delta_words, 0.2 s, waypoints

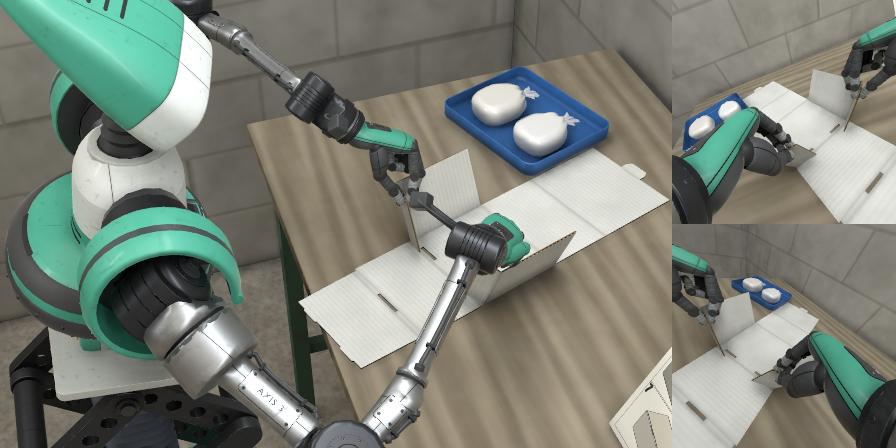R 147 1147 1209, -19 93 32, 66 -12 74, 0, tips 15 41 123, 24 51 126, 6 53 124, -11 43 56, -22 41 51. L 49 1149 1367, 20 93 -32, -96 12 -25, 0, tips 16 -38 123, 23 -49 125, 6 -49 124, -10 -42 56, -22 -42 51. Base. Camera 1253, -4 66 75, 100 5 0

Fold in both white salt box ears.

R left 6 near 2 cw 4t510538478i494478488m498480487r500500500l501499501 L right 6 away 3 cw 4 open 1t506463479i495517491m498521485r500500500l501501501 B500500500
